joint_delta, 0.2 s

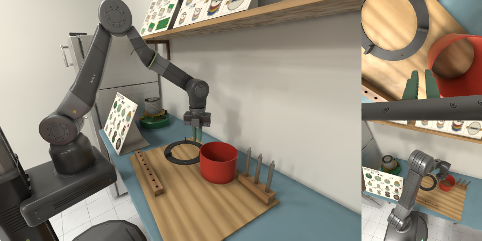R joints 29 43 83 0 55 -58, 484 -307 156, 0 0 -100, 50 -87 0, 12. Torso joints 500. Base. Camera -14 -732 520, 63 67 -39, 72 -70 -4

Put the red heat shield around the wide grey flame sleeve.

R525519486501493478500 B500500500
